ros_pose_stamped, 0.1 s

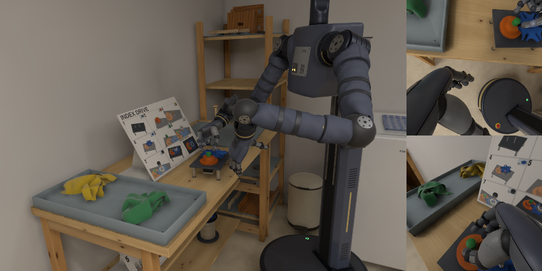R 523 26 960, 14 69 -71, 98 -20 0, 18, tips 15 24 124, 15 70 125, 7 43 74, -10 40 66, -22 39 59. L 424 264 999, -68 -35 -64, -73 27 63, 96, tips 15 12 123, 21 -106 124, 4 -106 125, -13 -107 122, -28 -104 102. Base. Camera 749 1161 1375, -17 -94 -30, -98 19 -5
right_pose: {position: {x: 0.5233, y: 0.0264, z: 0.9599}, orientation: {x: -0.716, y: -0.585, z: -0.293, w: 0.242}}
right_gripper: {position: 0.0176}
right_thumb: {thumb_x: 0.0150, thumb_y: 0.0239, thumb_z: 0.1242}
right_index: {index_x: 0.0153, index_y: 0.0696, index_z: 0.1254}
right_middle: {middle_x: 0.0066, middle_y: 0.0434, middle_z: 0.0742}
right_ring: {ring_x: -0.0100, ring_y: 0.0404, ring_z: 0.0657}
right_little: {little_x: -0.0218, little_y: 0.0390, little_z: 0.0593}
left_pose: {position: {x: 0.4243, y: 0.2643, z: 0.9991}, orientation: {x: 0.594, y: -0.684, z: -0.103, w: 0.410}}
left_gripper: {position: 0.0960}
left_thumb: {thumb_x: 0.0150, thumb_y: 0.0120, thumb_z: 0.1231}
left_index: {index_x: 0.0211, index_y: -0.1057, index_z: 0.1242}
left_middle: {middle_x: 0.0040, middle_y: -0.1062, middle_z: 0.1253}
left_ring: {ring_x: -0.0125, ring_y: -0.1069, ring_z: 0.1215}
left_little: {little_x: -0.0281, little_y: -0.1044, little_z: 0.1022}
base: {forward: 0.0000, left: 0.0000, turn_left: 0.000}

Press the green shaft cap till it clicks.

right_pose: {position: {x: 0.5236, y: 0.0275, z: 0.9518}, orientation: {x: -0.717, y: -0.584, z: -0.294, w: 0.242}}
right_thumb: {thumb_x: 0.0149, thumb_y: 0.0240, thumb_z: 0.1244}
right_index: {index_x: 0.0149, index_y: 0.0699, index_z: 0.1255}
right_middle: {middle_x: 0.0066, middle_y: 0.0434, middle_z: 0.0743}
right_ring: {ring_x: -0.0100, ring_y: 0.0404, ring_z: 0.0658}
right_little: {little_x: -0.0212, little_y: 0.0391, little_z: 0.0585}
left_pose: {position: {x: 0.4244, y: 0.2644, z: 0.9988}, orientation: {x: 0.594, y: -0.684, z: -0.103, w: 0.410}}
base: {forward: 0.0003, left: 0.0000, turn_left: 0.000}
